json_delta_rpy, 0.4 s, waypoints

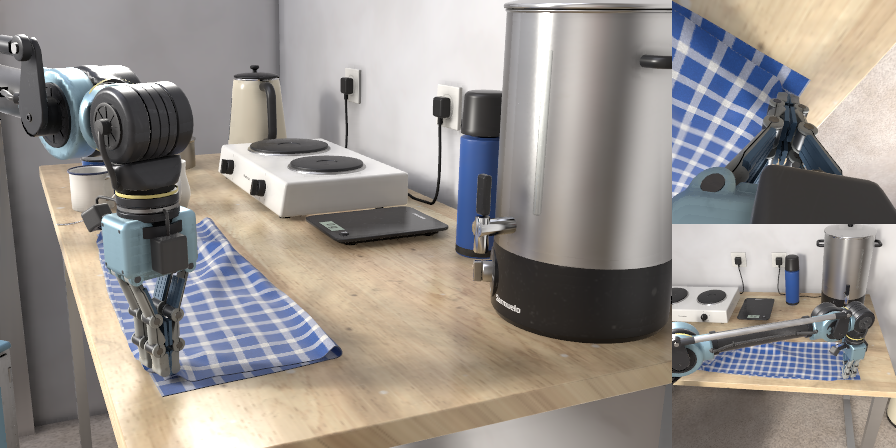R 1077 -290 909, 0 1 -100, -43 -90 -1, 0. Camera 1556 -955 1273, -36 89 -26, 93 38 0

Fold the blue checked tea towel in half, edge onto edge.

{"arm": {"position": {"x": 19.8, "y": 30.3, "z": -6.7}}}
